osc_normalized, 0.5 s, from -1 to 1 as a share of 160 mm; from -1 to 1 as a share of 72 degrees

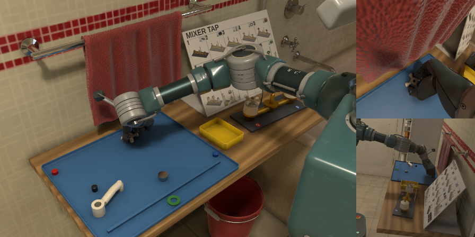R 682 -140 19, 29 7 -96, 23 -97 0, 21, tips 15 22 124, 16 72 125, 6 43 75, -10 40 66, -21 39 59. Base. Camera 49 486 698, 48 -67 -57, -81 -58 1

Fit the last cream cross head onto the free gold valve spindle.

[0.000, 0.000, 0.000, 0.000, 0.000, 0.000, 0.82, 0.001, 0.042, 0.000, 0.001, -0.054, 0.001, 0.000, 0.000, 0.000, 0.000, 0.000, 0.000, 0.000, 0.000, 0.000, 0.000, 0.000, 0.000]
